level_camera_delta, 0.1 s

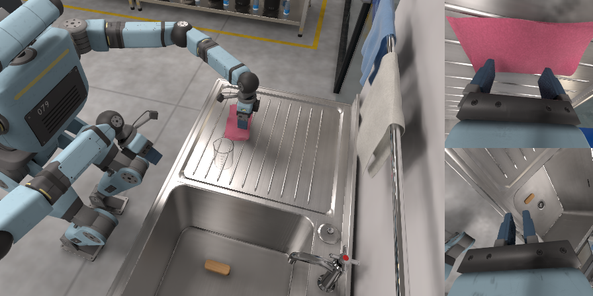R -211 796 633, 61 79 -7, 57 -50 -65, 17. L 95 901 917, 0 100 0, 29 0 96, 82. Camera 1831, 0 76 65, 100 0 0

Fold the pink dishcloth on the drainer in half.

R500500500500500500500 L485476504500500500488
